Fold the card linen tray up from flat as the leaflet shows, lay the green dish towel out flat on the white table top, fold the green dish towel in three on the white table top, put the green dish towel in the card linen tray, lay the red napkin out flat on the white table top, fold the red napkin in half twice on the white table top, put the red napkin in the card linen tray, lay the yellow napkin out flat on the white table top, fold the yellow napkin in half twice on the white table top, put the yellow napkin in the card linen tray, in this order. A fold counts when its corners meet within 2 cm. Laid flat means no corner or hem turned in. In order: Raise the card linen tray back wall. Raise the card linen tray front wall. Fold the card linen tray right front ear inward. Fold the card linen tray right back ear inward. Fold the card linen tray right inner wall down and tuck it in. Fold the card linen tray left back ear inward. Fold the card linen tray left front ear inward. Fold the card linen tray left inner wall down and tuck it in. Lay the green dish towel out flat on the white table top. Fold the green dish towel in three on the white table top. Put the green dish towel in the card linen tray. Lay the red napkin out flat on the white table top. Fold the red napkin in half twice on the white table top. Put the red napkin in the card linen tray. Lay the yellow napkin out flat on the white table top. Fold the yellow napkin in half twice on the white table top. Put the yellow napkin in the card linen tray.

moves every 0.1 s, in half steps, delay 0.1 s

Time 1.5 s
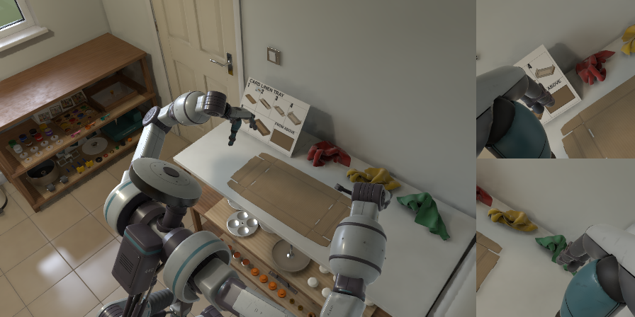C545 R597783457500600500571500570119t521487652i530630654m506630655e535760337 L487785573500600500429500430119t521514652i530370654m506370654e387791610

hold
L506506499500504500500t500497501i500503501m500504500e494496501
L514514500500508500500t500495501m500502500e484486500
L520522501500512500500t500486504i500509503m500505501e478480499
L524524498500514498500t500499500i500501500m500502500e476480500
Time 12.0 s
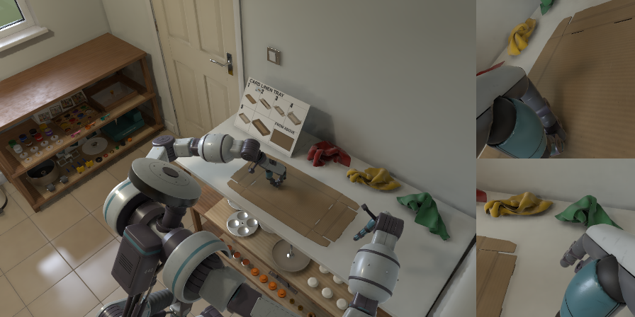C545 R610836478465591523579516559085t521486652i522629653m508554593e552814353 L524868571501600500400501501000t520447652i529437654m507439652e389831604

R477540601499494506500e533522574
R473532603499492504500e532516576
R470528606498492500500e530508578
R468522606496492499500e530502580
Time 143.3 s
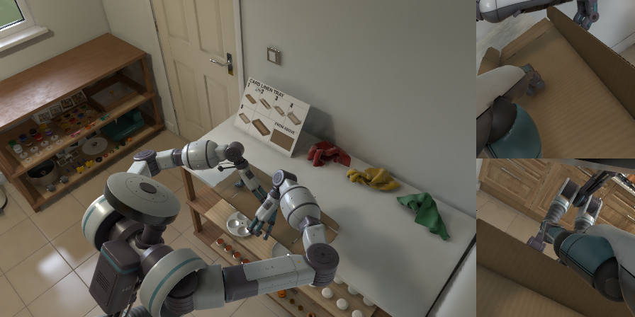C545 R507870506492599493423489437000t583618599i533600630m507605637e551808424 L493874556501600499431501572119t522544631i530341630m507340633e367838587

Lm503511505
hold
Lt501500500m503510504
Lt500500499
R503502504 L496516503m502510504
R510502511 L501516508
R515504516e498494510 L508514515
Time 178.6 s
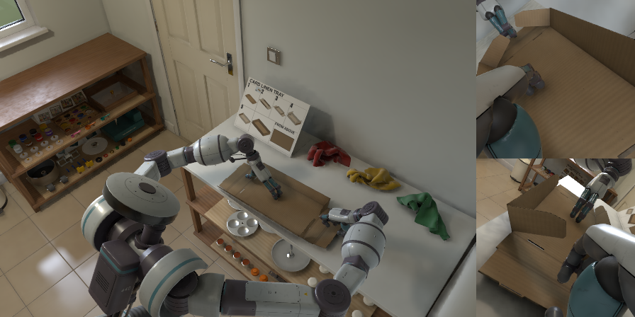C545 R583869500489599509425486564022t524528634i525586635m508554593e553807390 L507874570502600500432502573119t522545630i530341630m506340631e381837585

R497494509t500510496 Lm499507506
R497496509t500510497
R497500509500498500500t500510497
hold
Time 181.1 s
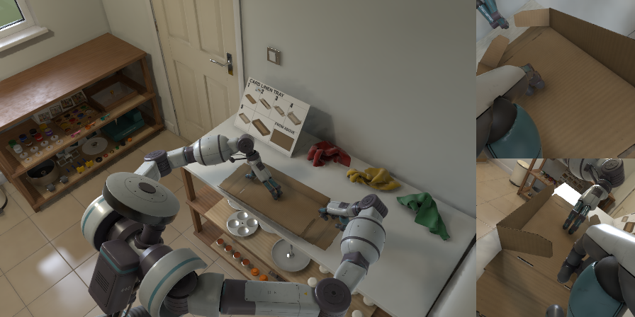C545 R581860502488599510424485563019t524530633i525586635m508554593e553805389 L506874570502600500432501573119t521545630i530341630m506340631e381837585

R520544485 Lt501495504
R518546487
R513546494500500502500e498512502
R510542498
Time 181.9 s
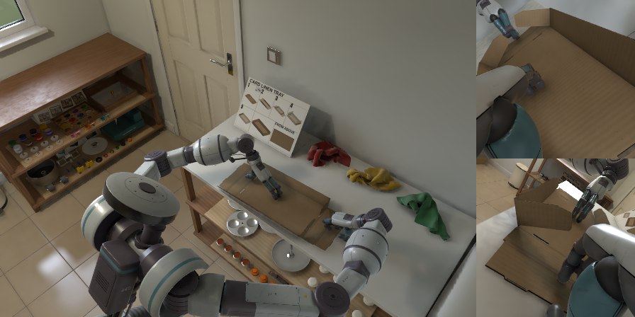C545 R584872498485598512425481563019t524530633i525586635m508554593e553811389 L506874570502600500432502573119t521545630i530341630m506339632e381837585

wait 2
R503510504
R503512504
R503514504
R501512504
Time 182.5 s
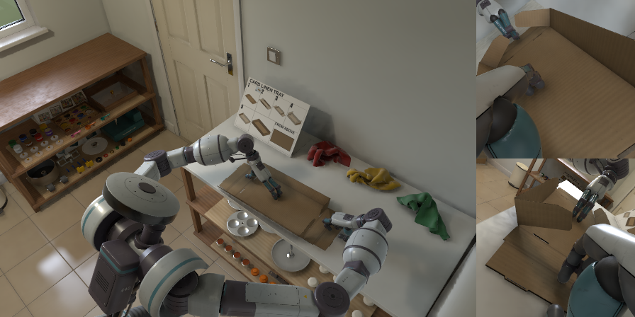C545 R584873498486598512425481563019t524531633i525586635m508554593e553811389 L506874570502600500432502573119t521545630i530341630m506339632e381837585

R499508506 Lm500508505
hold
R497508509
R497508509t500499501
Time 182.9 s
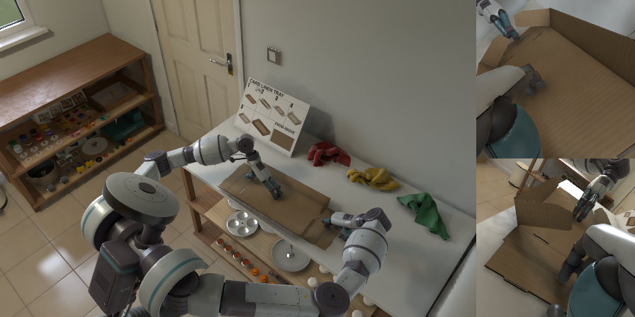C545 R584873499486598512425482563019t524531633i525586635m508554593e553811389 L506874570502600500432502573119t521545630i530341630m506340631e381837585

R495508509
R495506509 Lt501495504
R495508509
R495508509t501500501
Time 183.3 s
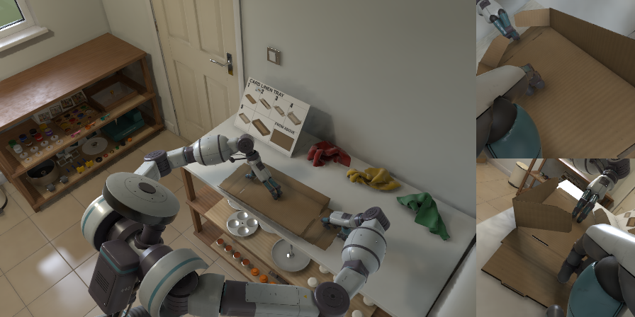C545 R583873500486598512425482563020t524530633i525586635m508554593e553811389 L506874570502600500432501573119t521545630i530341630m506340631e381837585

hold
hold
R497504509501500504500t501502500
R495498509503500506500
R495494509505500507500t500504500
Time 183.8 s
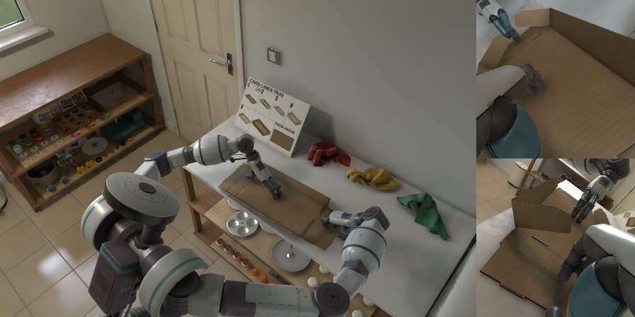C545 R583872500486598512425481563022t524528634i525586635m508554593e553811389 L506874570502600500432501573119t521545630i530341630m506340631e381837585

R495492507507500509500t500505499
R497492507507500509500t500507498
R497494507505500507500t501508497
R497494509505498507500t501509496
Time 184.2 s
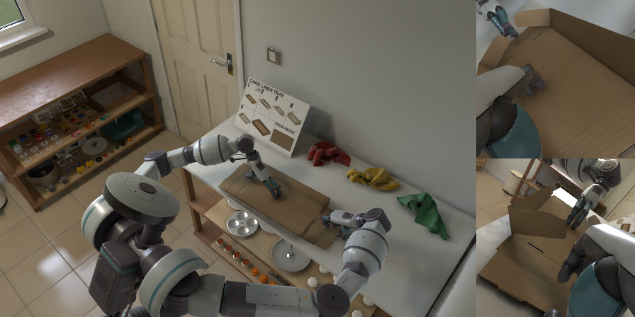C545 R582870500481597517426475563024t524526636i525586635m508554593e553812388 L506874570502600500432502573119t522545630i530341630m506340631e381837585

R495494509505498509500t501510496
R495496509505500509500t501510496
R495496509505500507500t501511496
R494494511507498507500
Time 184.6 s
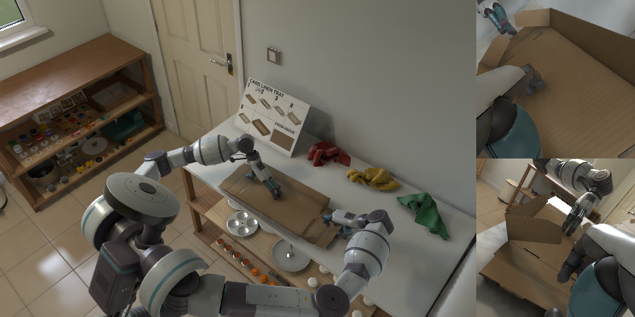C545 R582868500476595520428469562023t524527634i525586635m508554593e552813388 L507874570502600500432502573119t522545630i530341630m506340631e381837585

R492492511507498509500t501511497
R492494511505500509500t501510497
R492496511505500509500
R492494511505498509500t502509498
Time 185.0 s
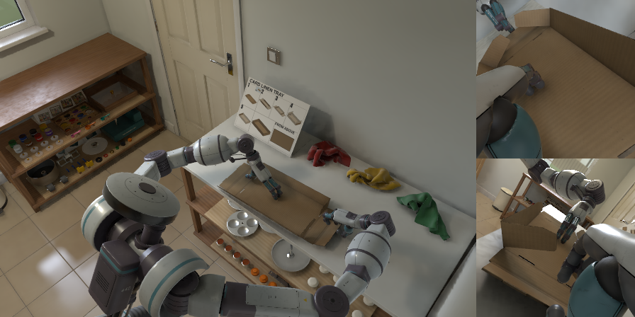C545 R582865501472593525429463560019t524530631i525586635m508554593e552814388 L507874570502600500432502573119t522545630i530341630m506340631e381837585

R492494511505498509500
R492492513505498507500t502506500
R498490510505500507500t500497503
R499486508505500507500t499493504
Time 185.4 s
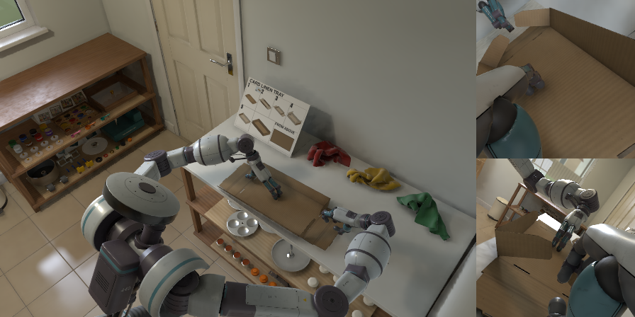C545 R579862502467590528431457558011t525538630i525586635m508554593e552816389 L506874570502600500432501573119t521544630i530341630m506339631e381837585

R497486507503500506500t499493503e498512498
R493484509503500504500
R494482511503500504500t500498500
R494480513503500504500
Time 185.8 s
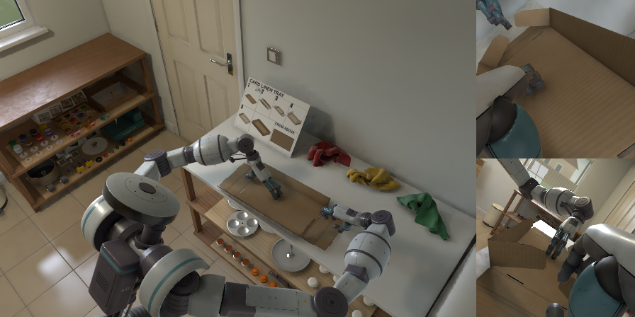C545 R578858503464588531433452557018t524531633i525586635m508554593e552818389 L506874570502600500432501573119t521544630i530341630m506339631e381837585

R490482514
R488484514500500502500
R490486514
R490488516
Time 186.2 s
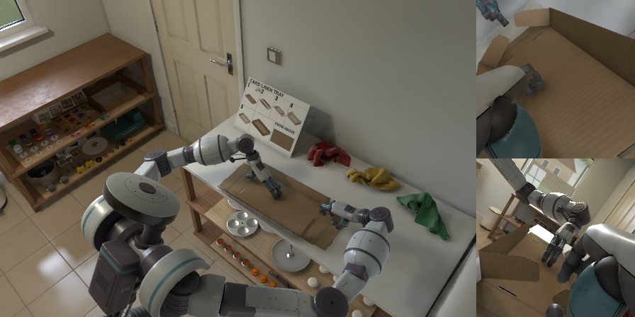C545 R576853505462587532433451556019t524531633i525586635m508554593e552817389 L506874570502600500432501573119t521544630i530341630m506339631e381837585

R488490516
R494494513
hold
R503504504 Lm500509506
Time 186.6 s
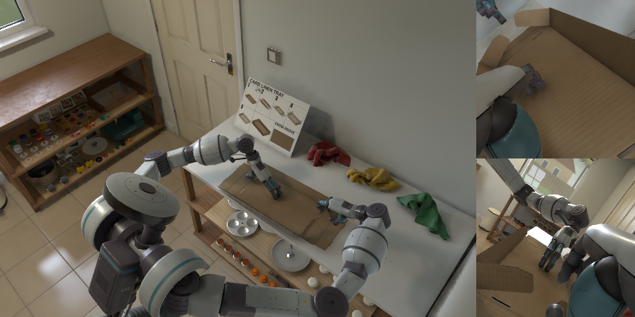C545 R573850508462587532434451556019t524531633i525586635m508554593e552816389 L506874570502600500432501573119t521544630i530341630m506339631e381837585

hold
R505506505
R515504518495500495500
R527502532490502489500e506476540
R533500542486502486500
